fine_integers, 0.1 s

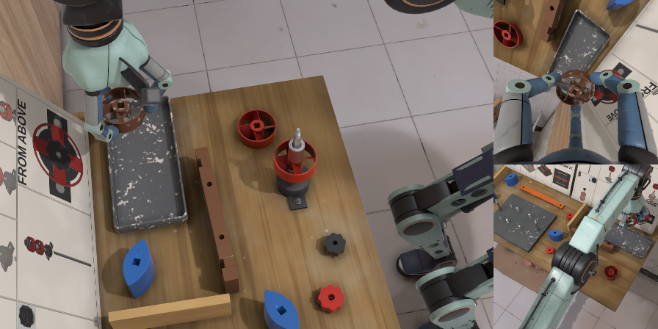R 644 -46 1007, 0 0 -100, 100 -3 0, 52, tips 0 -34 146, 28 16 146, -30 18 146. Base. Camera 590 464 1684, -10 -50 -86, -97 22 -1
64373,-4641,100676,-22530,-21828,32,5163,0,-3401,14593,2824,1588,14599,-3032,1758,14618,0,0,0

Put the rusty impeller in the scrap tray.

64201,-5530,98676,-22547,-21840,18,3689,-100,-1805,14094,922,526,13812,-894,498,13729,7,2,0
